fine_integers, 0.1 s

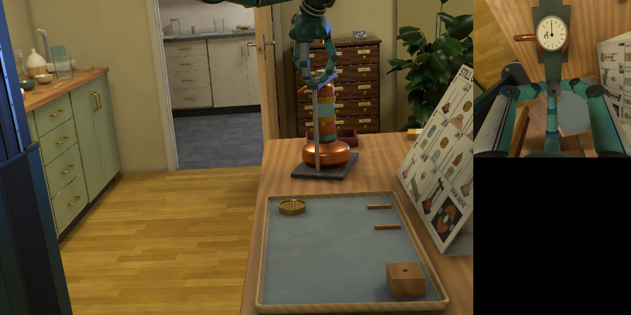R 575 284 258, 0 0 -100, 68 -73 0, 22, tips 0 -18 152, 20 12 152, -14 8 152. Base. Camera 625 -1021 484, -18 94 -30, 98 16 -9
57505,28381,25752,-29207,-11572,34,2164,0,-1798,15152,2046,1182,15247,-1363,787,15249,0,0,0

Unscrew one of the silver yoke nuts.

57488,28689,25772,-29242,-11560,22,2393,0,-2044,15145,2189,1277,15240,-1356,775,15191,-3,0,1
